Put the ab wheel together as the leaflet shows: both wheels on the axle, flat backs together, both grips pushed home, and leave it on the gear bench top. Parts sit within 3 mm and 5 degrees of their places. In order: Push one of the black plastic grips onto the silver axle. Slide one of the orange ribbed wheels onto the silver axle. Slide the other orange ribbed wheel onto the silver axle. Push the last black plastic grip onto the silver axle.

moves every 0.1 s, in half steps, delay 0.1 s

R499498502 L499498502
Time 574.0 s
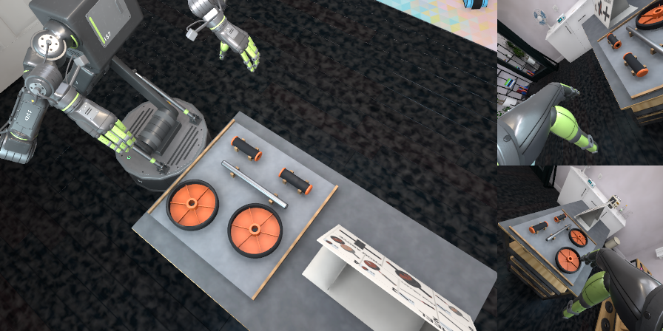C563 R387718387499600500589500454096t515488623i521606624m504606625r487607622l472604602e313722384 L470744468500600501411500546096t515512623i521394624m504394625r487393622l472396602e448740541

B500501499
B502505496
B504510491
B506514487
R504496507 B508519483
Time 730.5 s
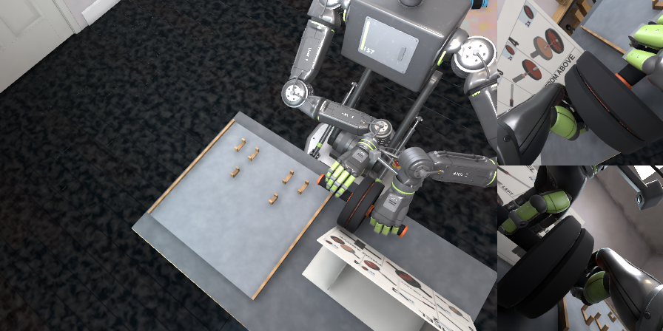C563 R544768359444564448462424447024t515526624i522565626m504566625r488566622l473563609e519759444 L573767334519598496565490575026t516475624i521434625m504434625r487435621l472437609e655733357

L497504503
R503502503 L499504502
R502504501
L499504502
R500498502500500500500 L499496502500500500500
Lt502466487m500510497r501504499
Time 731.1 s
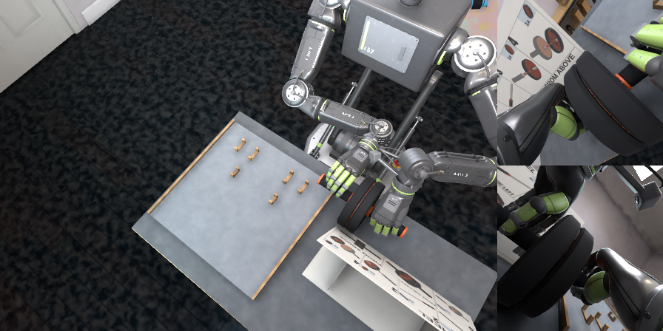C563 R544768359444564448462424447024t515527624i522566626m504566625r488567622l473563609e519759444 L573767334519598496566490575025t516475624i521434625m504434625r487435621l472437609e655733357

hold
hold
hold
hold
L499494502
hold
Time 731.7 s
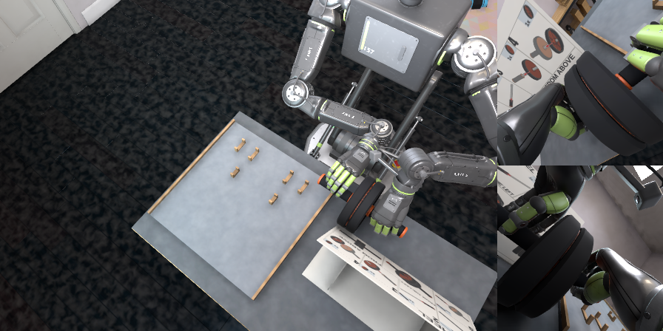C563 R545768359444564448462424447024t515527624i522566626m504566625r488567622l473563609e519759444 L573767334519598496566490575026t516474624i521434625m504434626r488434621l472437609e655733357

L499496502
hold
Rt501528490i498482494m500492497 L501498504t502471490i499516495m501508497r500503499
Rt500512497i499492498m500496499r500498499 Lt501487497i499507498m500504499r500501500
Rt500499500i500501500m500501500r500501500l500501500 L499498502t500501500i500499500m500499500r500499500l500499500
R499498502t500497500i501503500m500503500r500503500l500503500 Lt500503500i500497500m500497500r500497500l500497500
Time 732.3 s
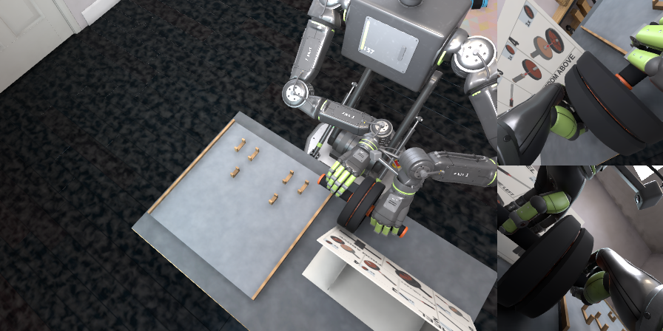C563 R545768359444564448462424447027t516525625i521567626m504568625r487568622l473563609e519759444 L573767334519598496566490575029t516477625i521433625m504433626r488434621l472437609e655733357

Rt500496500i501505500m500505500r500505500l500505500 Lt500504500i501495500m500495500r500495500l500495500
Rt500487499i500514499m500514499r501509500l499515501 Lt500512500i500486500m500486500r500489500l499483500
Rt500482500i500519499m500517500r500514500l498521501 Lt500517500i500482500m500484500r500483500l500478500
Rt500486500i499514500m500513500r500512500l500518500 Lt500513500i500487500r500487500l500482500
Rt499493500i499506500r500510500 Lt500506500r500491500l501491499
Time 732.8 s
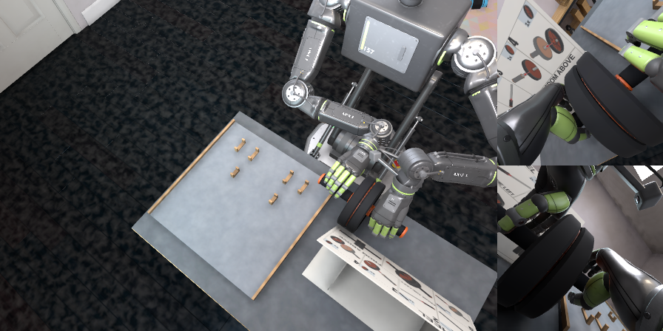C563 R544768359444564448462424447061t516509624i522585625m504585625r488581622l471585610e519759444 L573767334519598497566490575061t515492625i521416625m504416626r488417622l472414610e655733357

Rl501503499
Lt500499500
Rl500501500
Rt500501500
hold
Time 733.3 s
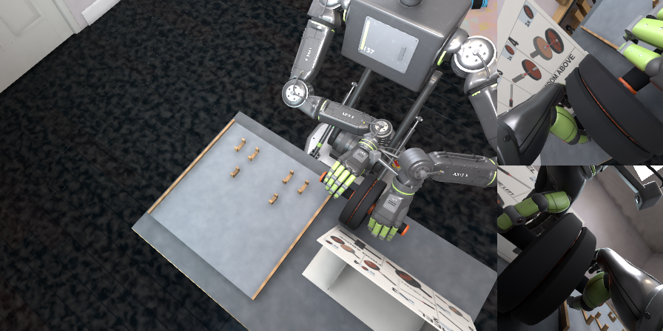C563 R544768359444564448462424447064t515507624i521586625m504586625r488586622l472588609e519759444 L573767334519598496566490575062t515492625i521415625m504415626r488414622l472412609e655733357

hold
hold
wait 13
Rt500491500i500509500m500509500r500509500l500506498 Lt500509500i500490500m500490500r500490500l501494498
Rt500490500i500510500m500510500r500510500l500507497 Lt500510500i500489500m500489500r500489500l501493498
Rt500491500l500507498 L499498502
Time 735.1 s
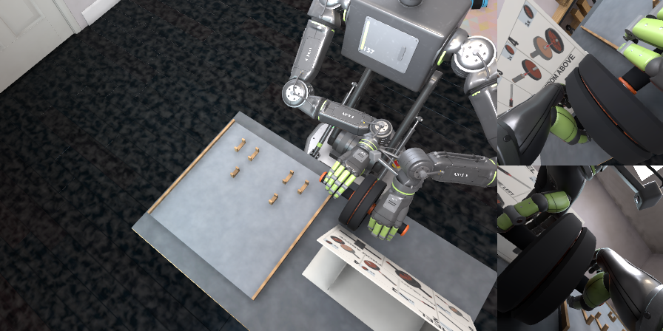C563 R544768359444564448462424447071t515504624i521590626m504590625r488591622l472591608e519759444 L573767334519598496566490575071t515496625i521410626m504410626r488409622l473409608e655733357

Rr500503499 Ll500497499
Rl500501500 Ll499498499
Rl500501500 L499496504
hold
hold
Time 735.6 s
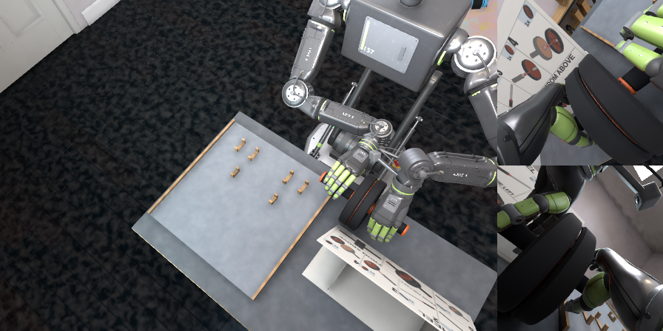C563 R544768359444564448462424447083t515498624i521596625m504596625r488596621l472596606e519759444 L573767334519598497566490575083t515502625i521404625m504404626r488403622l473406607e654733357

hold
R501496506 L500496502
R504492509 L502492501
R506486515 L504484501
R507480519 L506476500
R507474527 L510466499
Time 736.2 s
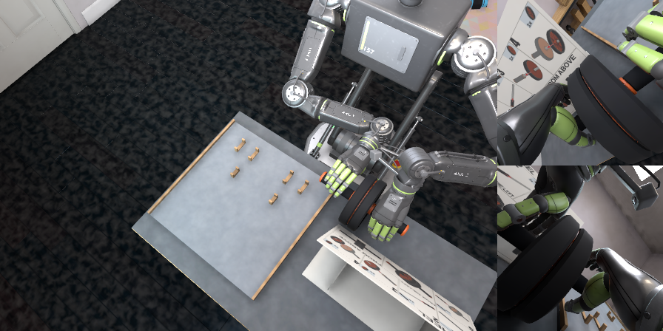C563 R545766361444564448462424447083t515498624i521596625m504596625r488596621l472596607e519759444 L573765334519598496566490575083t515502625i521404625m504404626r488403622l473406607e655732356

R506470533 L513460501
R505464536 L516456500
R501462537 L520454499
R496462540 L524454498
R490462542e492512517 L526454498
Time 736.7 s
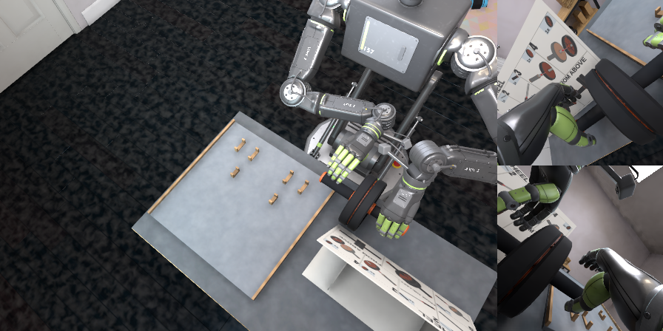C563 R547758369444564448462424447083t515498624i521596625m504596625r488596621l472596607e516759445 L578754333519598496566490575083t515502625i521404625m504404626r488403622l473406607e658728356

R484462541e496522524 L529456499
R482464542e496524526 L529458501
R480466542e496522526 L532460502
R480468542e499524527 L534462504
R478470543e499524529 L536464505
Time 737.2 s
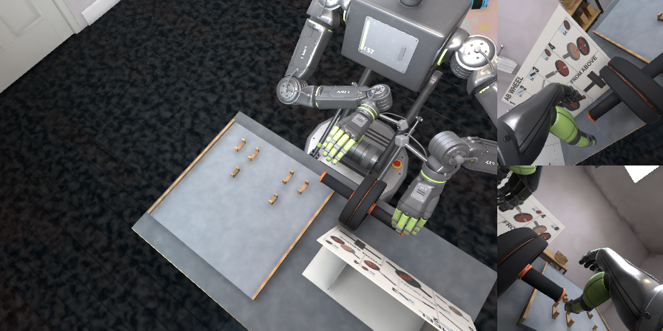C563 R542749380444564448462424447083t515498624i521596625m504596625r488596621l472596607e515765452 L586744332519598496566490575083t515502625i521404625m504404626r488403622l473406607e664723357

R478472543e501524529 L539468507
R475472541e503522528 L539470509
R473472542e505522528 L539472509
R474472544e505522530 L542472510
R472474544e505522530 L543474514
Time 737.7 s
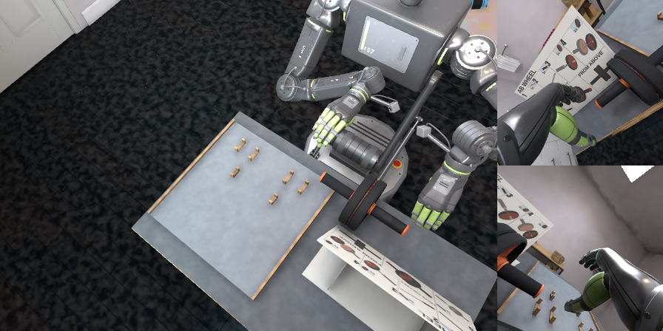C563 R536741391444564448462424447083t515498624i521596625m504596625r488596621l472596607e515771460 L596736334519598496566490575083t515502625i521404625m504404626r488403622l473406607e673718361

R471476540e508522531 L541476514
R472482536e507520529 L537480515
R477486531e502512522 L532482513
R482488525 L525486510
R486490518 L516490506
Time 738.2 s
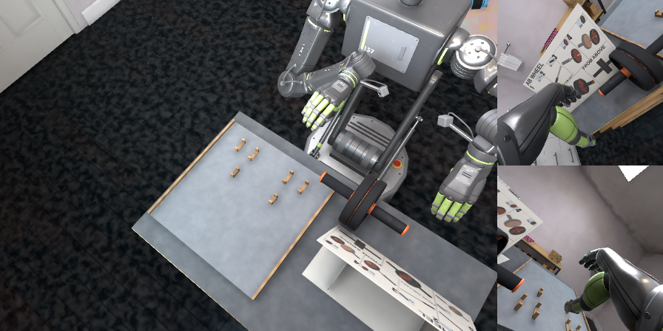C563 R529737400444564448462424447083t515498624i521596625m504596625r488596621l472596607e516775467 L607731337519598496566490575083t515502625i521404625m504404626r488403622l473406607e682714366

R490494511 L510494506
hold
hold
hold
hold
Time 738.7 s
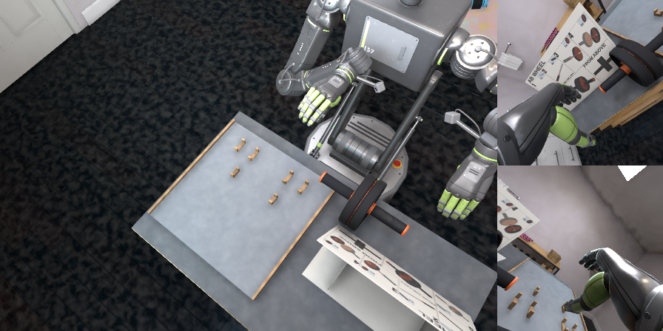C563 R528736402444564448462424447083t515498624i521596625m504596625r488596621l472596607e515775468 L609730337519598496566490575083t515502625i521404625m504404626r488403622l473406607e683713367

hold
hold
hold
hold
hold
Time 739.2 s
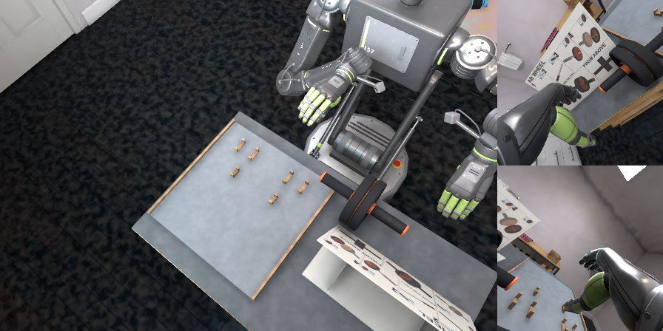C563 R528736402444564448462424447083t515498624i521596625m504596625r488596621l472596607e515775468 L608730337519598496566490575083t515502625i521404625m504404626r488403622l473406607e683713367

hold
hold
hold
hold
hold
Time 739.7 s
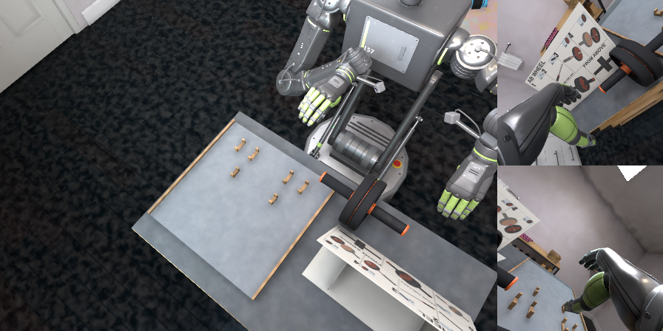C563 R528736402444564448462424447083t515498624i521596625m504596625r488596621l472596607e515775468 L608730337519598496566490575083t515502625i521404625m504404626r488403622l473406607e683713367

done
